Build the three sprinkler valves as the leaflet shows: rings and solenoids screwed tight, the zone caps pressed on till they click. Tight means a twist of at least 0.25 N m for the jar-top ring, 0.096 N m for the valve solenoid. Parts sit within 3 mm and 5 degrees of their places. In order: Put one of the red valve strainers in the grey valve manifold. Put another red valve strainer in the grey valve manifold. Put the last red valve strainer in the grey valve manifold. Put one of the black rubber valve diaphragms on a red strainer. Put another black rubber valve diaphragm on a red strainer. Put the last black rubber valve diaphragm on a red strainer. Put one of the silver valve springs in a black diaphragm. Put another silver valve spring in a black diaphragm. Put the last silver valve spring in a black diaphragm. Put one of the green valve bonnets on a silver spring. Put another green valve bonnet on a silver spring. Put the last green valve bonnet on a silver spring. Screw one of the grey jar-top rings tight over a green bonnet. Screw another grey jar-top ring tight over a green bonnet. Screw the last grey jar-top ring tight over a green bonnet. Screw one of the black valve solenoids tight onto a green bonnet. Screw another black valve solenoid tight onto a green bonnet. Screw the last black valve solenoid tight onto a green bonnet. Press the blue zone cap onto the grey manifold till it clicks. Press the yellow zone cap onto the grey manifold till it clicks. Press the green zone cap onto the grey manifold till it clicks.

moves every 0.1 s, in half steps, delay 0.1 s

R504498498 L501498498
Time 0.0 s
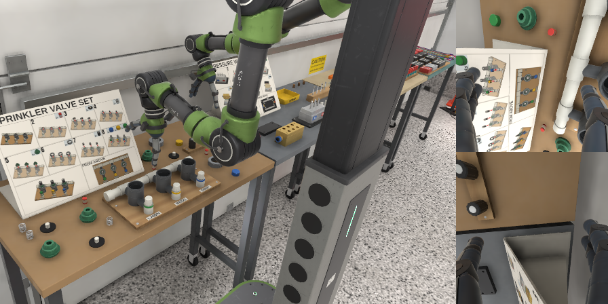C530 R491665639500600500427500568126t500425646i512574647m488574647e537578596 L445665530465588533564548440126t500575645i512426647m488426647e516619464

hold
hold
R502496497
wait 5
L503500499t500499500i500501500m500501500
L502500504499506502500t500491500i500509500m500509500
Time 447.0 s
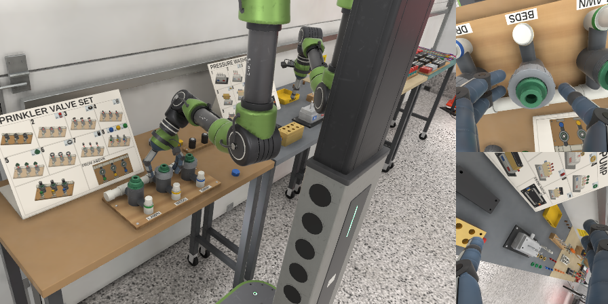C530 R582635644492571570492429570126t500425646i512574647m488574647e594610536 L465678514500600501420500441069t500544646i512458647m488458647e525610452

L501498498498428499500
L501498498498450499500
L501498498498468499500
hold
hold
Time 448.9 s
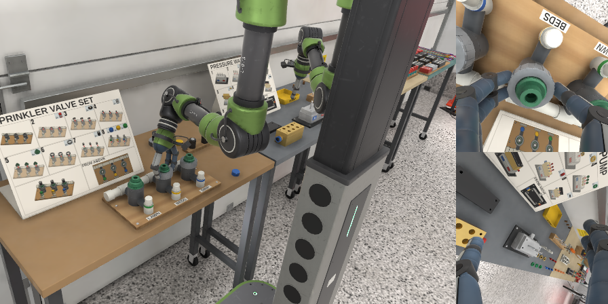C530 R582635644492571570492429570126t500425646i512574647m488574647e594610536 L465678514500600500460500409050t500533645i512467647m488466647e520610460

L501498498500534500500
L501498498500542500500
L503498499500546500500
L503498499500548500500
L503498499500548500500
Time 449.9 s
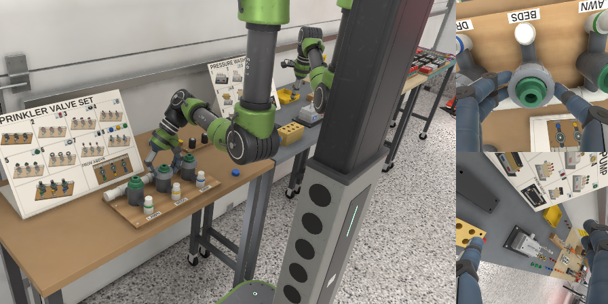C530 R582635644492571570492429570126t500425646i512574647m488574647e594610536 L465678515500600500415500447050t500534645i512467647m488467647e525610452

L502498497500548500500
L502498497500548500500
L502498497502548501500
L502498497502548501500
L504498498502550501500
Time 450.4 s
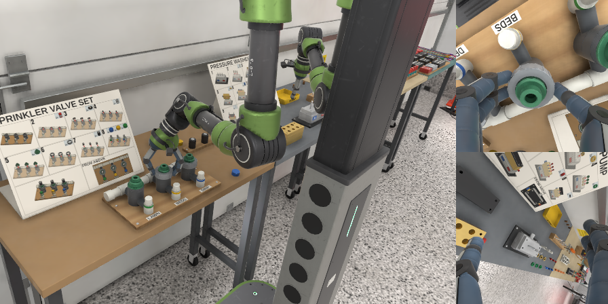C530 R582635644492571570492430571126t500425646i512574647m488574647e594610536 L465678515500600500402500478050t500534645i512467647m488467647e528609447

L504498498500550500500
L504498498500548500500
L502498497500548500500
L502498497502548501500
L504498498502548501500
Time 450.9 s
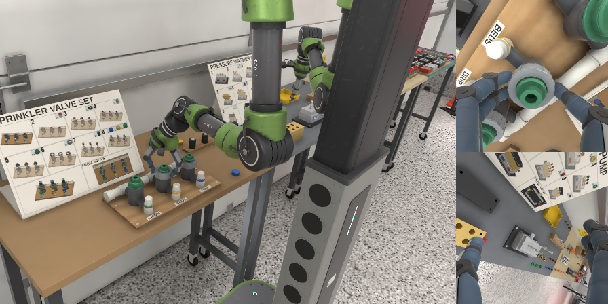C530 R582635644492571570492429570126t500425646i512574647m488574647e594610536 L465678515500600500401500512050t500534645i512468647m488467647e532608444

L502498497500548500500
L502498497500550500500
L502498497500550500500
L502498497500544500500
L502498497500536500500
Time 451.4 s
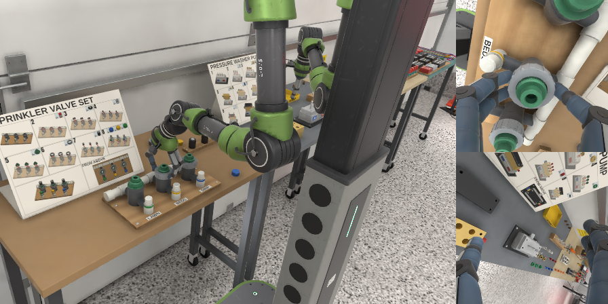C530 R582635644492571570492429571126t500425646i512574647m488574647e594610536 L465678515500600500411500545049t500534645i512468647m488467647e535607442

L502498497502526501500
hold
hold
hold
hold
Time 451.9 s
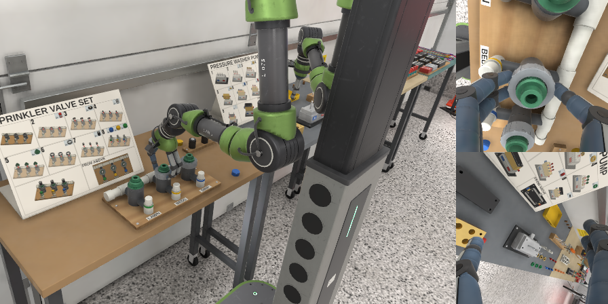C530 R582635644492571570492430571126t500425646i512574647m488574647e594610536 L465678515499600500418499558049t500534645i512468647m488467647e537606442

hold
Lt500493499i500505499m500505499
Lt500501500i500501500m500501500
Lt500501500i500498500m500498500
Lt500502500i500497500m500497500
Lt500503500i500496500m500496500
Lt500507500i500491500m500492500
Lt500507500
Lt500504500
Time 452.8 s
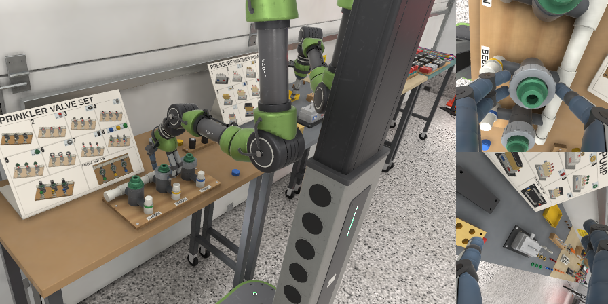C530 R582635644492571570492429570126t500425646i512574647m488574647e594610536 L465678514499600500418499558060t500539645i512463647m488462647e537606442

hold
hold
L501500498500492500500
L501500498500476500500
L501500498500454500500
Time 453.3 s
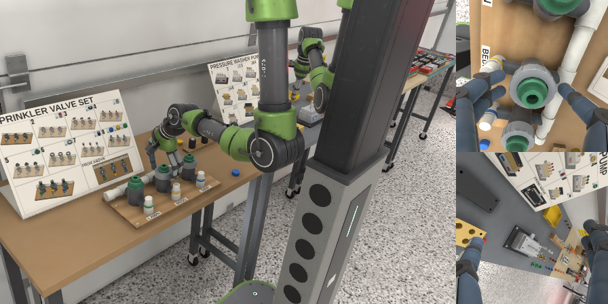C530 R582635644492571570492429570126t500425646i512574647m488574647e594610536 L465678514500600500417499556069t500543645i512458647m488458647e537606442

L500498500500428500500
L500498500500404500500
L500498500500384500500
L500500500499374502500
L499498502499368502500
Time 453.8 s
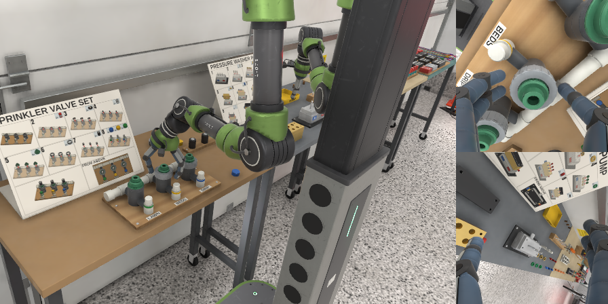C530 R582635644492571570492429570126t500425646i512574647m488574647e594610536 L465678514501600500400501501069t500543645i512458647m488458647e532608443

L499498502499368502500
L500498500499372502500
L500498500497386501500
L501498498498404499500
L501498498498428499500
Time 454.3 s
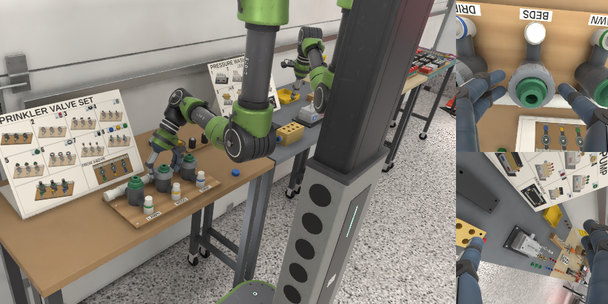C530 R582635644492571570492429571126t500425646i512574647m488574647e594610536 L465678515499600500441500420069t500543645i512458647m488458647e522610456

L500498496498448499500
L499498497498468499500
hold
hold
L501500498501498498500
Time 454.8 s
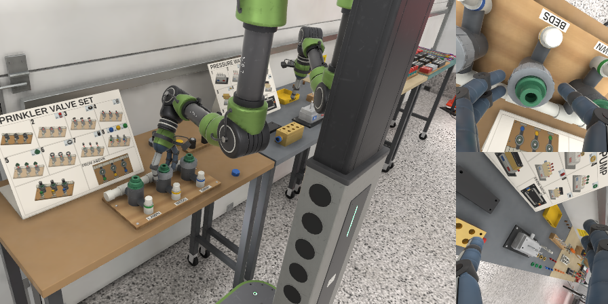C530 R582635644492571570492429570126t500425646i512574647m488574647e594610536 L465678514499600499461499408069t500543645i512458647m488458647e520610460

hold
hold
Lt500496500i500504500m500504500
Lt500488500i500512500m500512500
Lt500488500i500512500m500512500
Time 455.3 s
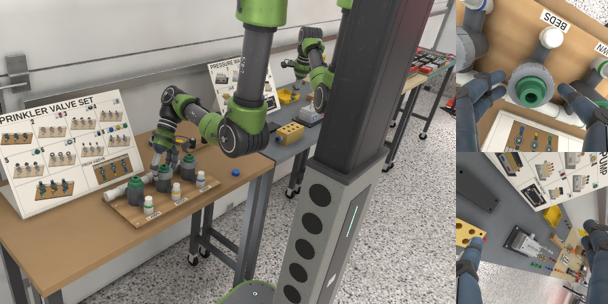C530 R582635644492571570492429570126t500425646i512574647m488574647e594610536 L465678514500600500462500407065t500541646i512459647m488460647e520610460

Lt500488500i500512500m500512500
Lt500499500i500501500m500501500
Lt500495499i500505499m500504499
L502500497t500489497i500508498m500508498
Lt500486496i500511497m500510497
L502498497500502500500m500510498
L501498498500508500500t500486497i500512498m500511498
L503498499500516500500
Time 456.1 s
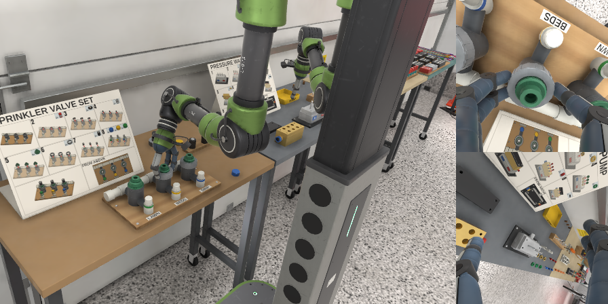C530 R582635644492571570492429570126t500425646i512574647m488574647e594610536 L465678514500600500462500408050t500533645i512466646m488467646e520610460

L503498499500528500500
L504498498500538500500
L502498497500546500500
L502498497499548502500
L503498499499550502500
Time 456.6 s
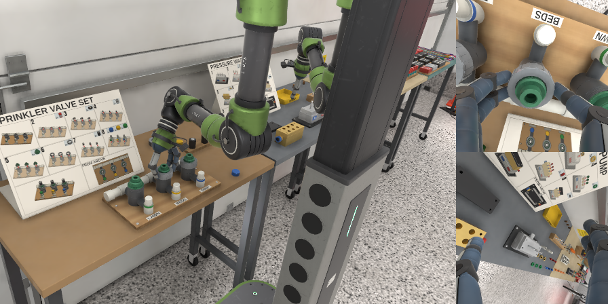C530 R582635644492571570492429570126t500425646i512574647m488574647e594610536 L465678514500600500442500419050t500533645i512466647m488467646e522610457

L503498499500550500500
L503498499502550501500
L504498498502550501500
L504498498500550500500
L504498498500550500500
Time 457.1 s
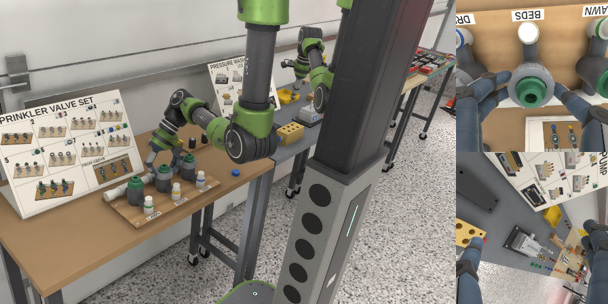C530 R582635644492571570492429570126t500425646i512574647m488574647e594610536 L465678515500600500420500440050t500533645i512466647m488467647e524610453

L504498498500548500500
L502500497502548501500
L502500497502548501500
L504500498500550500500
L504500498500550500500
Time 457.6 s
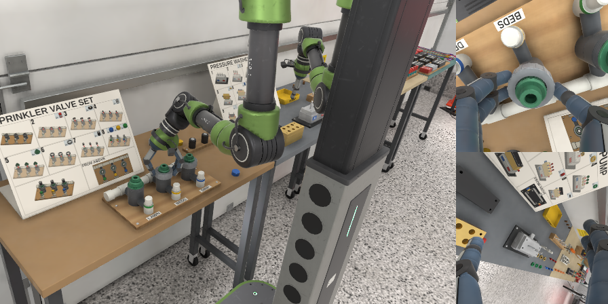C530 R582635644492571570492429570126t500425646i512574647m488574647e594610536 L465678515500600500404500471050t500533645i512466647m488467647e528609448

L502500497500550500500
L502498497502550501500
L504498498502550501500
L504498498500550500500
L502500497500548500500
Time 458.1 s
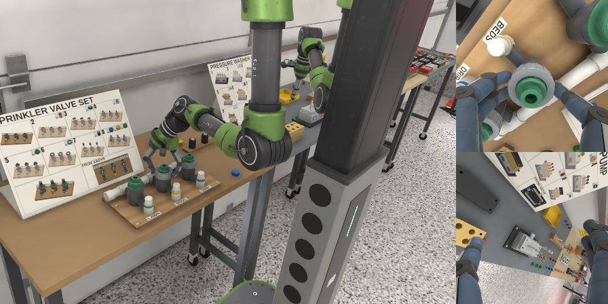C530 R582635644492571570492430571126t500425646i512574647m488574647e594610536 L465678515500600500400500505050t500533645i512467647m488467647e531608444

L502500497500548500500
L502500497500550500500
L502500497500550500500
L502498497502548501500
L502500497502542501500
